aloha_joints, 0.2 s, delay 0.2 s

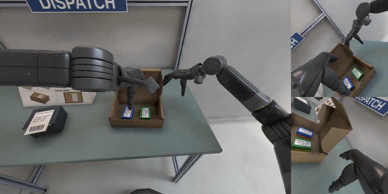R joints 66 46 -49 91 84 -65 -16, 567 -189 104, 11 13 -99, 63 76 17, 96, tips 15 -12 123, 21 103 125, 4 107 125, -12 107 122, -28 105 102. L joints 114 32 -89 126 64 -76 78, 414 3 216, 20 -8 -98, -90 39 -21, 96, tips 15 12 123, 21 -106 124, 4 -106 126, -13 -107 122, -28 -103 103. Torso joints 279. Base. Head -4 40. Camera 103 -7 494, 72 -5 -69, -7 -100 0
[1.991, 0.551, -1.549, 2.208, 1.114, -1.318, 1.364, 1.00, 0.015, 0.012, 0.123, 0.021, -0.106, 0.124, 0.004, -0.106, 0.126, -0.013, -0.107, 0.122, -0.028, -0.103, 0.103, 1.158, 0.807, -0.861, 1.582, 1.458, -1.127, -0.285, 1.00, 0.015, -0.012, 0.123, 0.021, 0.103, 0.125, 0.004, 0.107, 0.125, -0.012, 0.107, 0.122, -0.028, 0.105, 0.102, 0.279, 0.000, 0.000, 0.000, -0.067, 0.707]

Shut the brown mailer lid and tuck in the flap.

[2.081, 0.503, -1.486, 1.883, 1.385, -1.305, 1.044, 1.00, 0.015, 0.012, 0.123, 0.021, -0.105, 0.124, 0.004, -0.106, 0.125, -0.012, -0.107, 0.121, -0.028, -0.104, 0.103, 1.162, 0.806, -0.862, 1.581, 1.457, -1.130, -0.283, 1.00, 0.015, -0.012, 0.123, 0.021, 0.106, 0.124, 0.004, 0.107, 0.125, -0.013, 0.108, 0.121, -0.028, 0.104, 0.102, 0.277, 0.000, 0.000, 0.000, -0.067, 0.707]
